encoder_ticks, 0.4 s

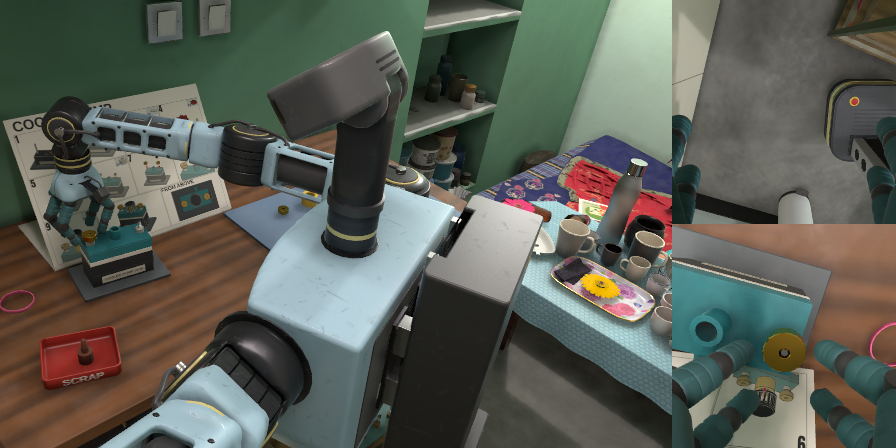R joints 88 6 -77 35 -103 95 130, 628 -117 115, 0 -1 -100, 21 98 -1, 37, tips 19 -26 131, 19 27 131, -19 26 131, -19 -25 131. L joints 30 119 -26 111 -64 88 -83, 337 472 221, 0 0 -100, 0 -100 0, 112, tips 19 66 131, 19 -66 131, -19 -66 131, -19 66 131. Torso joints 631. Base. Camera -160 576 811, 32 -78 -55, -89 -44 11
3045,2114,1175,2449,880,3133,3532,37,19,-26,131,19,27,131,-19,26,131,-19,-25,131,2395,3406,1757,3312,1323,3053,1100,112,19,66,131,19,-66,131,-19,-66,131,-19,66,131,631,0,0,2048

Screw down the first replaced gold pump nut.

3050,2094,1160,2436,897,3126,3068,36,19,-26,130,19,27,131,-19,26,131,-19,-26,131,2395,3406,1757,3312,1323,3053,1100,112,19,66,131,19,-66,131,-19,-66,131,-19,66,131,631,0,0,2048
